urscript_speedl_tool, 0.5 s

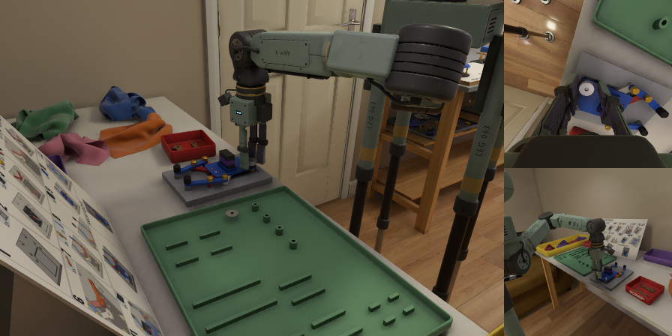R 0 383 807, 0 100 0, -60 0 -80, 33. Camera 436, 0 45 89, 100 -1 0

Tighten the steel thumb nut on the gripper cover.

speedl(in_tool([0.000, -0.001, -0.001, 0.01, 0.00, -2.09]), a=5)
rq_move(184)
